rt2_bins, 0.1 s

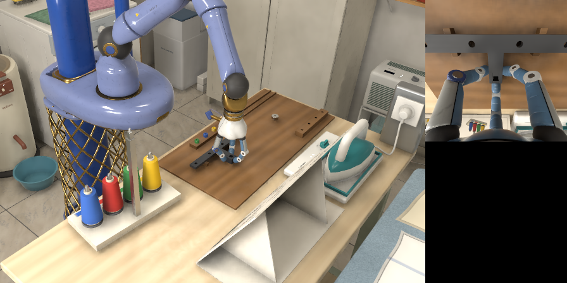R 524 23 28, 0 0 -100, 51 86 0, 25, tips 0 -21 146, 16 10 146, -18 10 146. Base. Camera 1142 -930 916, -47 65 -59, 79 61 4

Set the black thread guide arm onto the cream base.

0 128 128 128 128 128 128 239 128 128 128 128 128 128 128 128 128 128 128 128
